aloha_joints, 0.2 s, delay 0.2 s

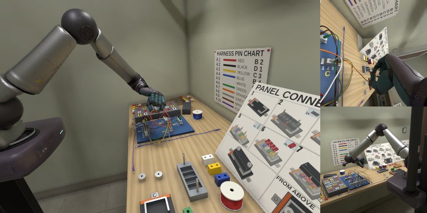R joints -11 54 37 88 -86 97 104, 550 121 144, -10 -60 -79, 80 -52 30, 0, tips 18 37 106, 19 53 108, 6 45 63, -11 43 56, -22 42 51. Torso joints 663. Base. Camera 482 -495 405, 13 93 -35, 98 -18 -12
[-0.198, 0.950, 0.640, 1.531, -1.507, 1.684, 1.809, 0.00, 0.018, 0.037, 0.106, 0.019, 0.053, 0.108, 0.006, 0.045, 0.063, -0.011, 0.043, 0.056, -0.022, 0.042, 0.051, 0.663, 0.000, 0.000, 0.000]

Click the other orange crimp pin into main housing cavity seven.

[-0.284, 0.924, 0.689, 1.645, -1.513, 1.718, 1.601, 0.00, 0.020, 0.046, 0.102, 0.020, 0.046, 0.103, 0.006, 0.045, 0.063, -0.010, 0.043, 0.056, -0.022, 0.042, 0.051, 0.663, 0.000, 0.000, 0.000]
